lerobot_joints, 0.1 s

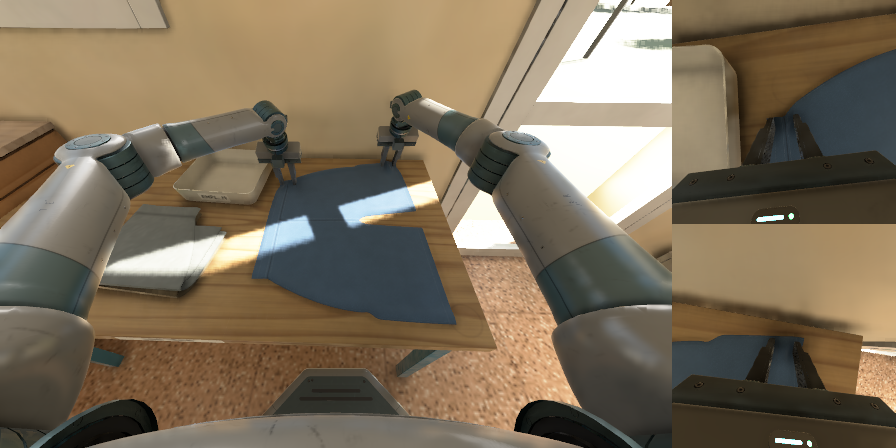R joints 85 15 -88 40 -103 69 -153, 898 -205 18, 33 0 -94, 0 -100 0, 34. L joints 86 27 -91 76 75 -77 51, 783 175 17, 26 1 -97, 1 -100 0, 34. Torso joints 504. Base. Head 0 49. Camera 133 0 526, 66 0 -75, 0 -100 0
{"right_j1.pos": 85.2, "right_j2.pos": 14.8, "right_j3.pos": -88.0, "right_j4.pos": 39.9, "right_j5.pos": -102.5, "right_j6.pos": 69.5, "right_j7.pos": -153.2, "right_grip.pos": 27, "left_j1.pos": 86.1, "left_j2.pos": 27.0, "left_j3.pos": -90.9, "left_j4.pos": 75.8, "left_j5.pos": 75.1, "left_j6.pos": -76.9, "left_j7.pos": 51.1, "left_grip.pos": 27, "t1.pos": 504.1, "forward.pos": 0.0, "left.pos": 0.0, "turn_left.pos": 0.0, "pan.pos": 0.1, "tilt.pos": 48.8}

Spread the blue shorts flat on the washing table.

{"right_j1.pos": 85.1, "right_j2.pos": 14.3, "right_j3.pos": -88.1, "right_j4.pos": 39.7, "right_j5.pos": -102.6, "right_j6.pos": 69.4, "right_j7.pos": -152.9, "right_grip.pos": 24, "left_j1.pos": 85.8, "left_j2.pos": 26.6, "left_j3.pos": -90.7, "left_j4.pos": 75.6, "left_j5.pos": 75.2, "left_j6.pos": -76.5, "left_j7.pos": 51.3, "left_grip.pos": 24, "t1.pos": 503.8, "forward.pos": 0.0, "left.pos": -0.1, "turn_left.pos": 0.0, "pan.pos": 0.1, "tilt.pos": 48.8}
